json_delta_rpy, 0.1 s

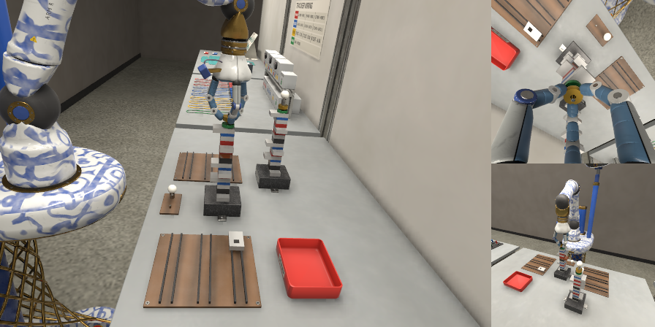R 487 66 268, 1 0 -100, -25 97 0, 23, tips 0 -19 146, 17 10 145, -18 9 146. Base. Camera 441 -706 513, 12 89 -43, 99 -8 10

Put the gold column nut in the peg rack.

{"arm": {"position": {"x": -0.1, "y": -0.3, "z": 1.2}, "rotation": {"roll": 0.0, "pitch": -0.2, "yaw": 12.3}, "grip": 0.06}}
